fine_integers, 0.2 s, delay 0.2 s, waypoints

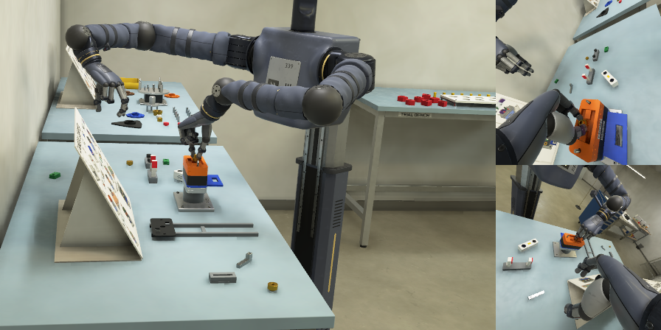R 519 -288 1087, 0 0 -100, -35 94 0, 63, tips 15 8 124, 24 86 126, 6 86 126, -10 40 66, -21 39 60. L 389 -51 998, 0 -1 -100, -13 99 -1, 2, tips 15 -34 124, 16 -57 126, 7 -45 63, -10 -43 56, -22 -42 50. Base. Camera 1601 1382 1490, -68 -69 -27, -72 69 8
51892,-28827,108678,-5530,30920,-9,6300,1480,753,12436,2382,8553,12567,644,8552,12557,-959,4018,6608,-2095,3930,5975,38944,-5130,99756,-2091,31303,-142,156,1520,-3449,12426,1588,-5691,12572,666,-4519,6311,-994,-4316,5561,-2187,-4176,5047,0,0,0

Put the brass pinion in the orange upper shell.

51858,-28830,108681,-5646,30914,47,6268,1485,750,12439,2379,8571,12568,640,8611,12558,-963,4017,6606,-2161,3938,5933,39041,-5134,99231,-2040,31353,-224,0,1608,-4280,12212,1700,-4953,12244,663,-4514,6292,-1007,-4341,5552,-2148,-4177,5039,-2,-1,-3
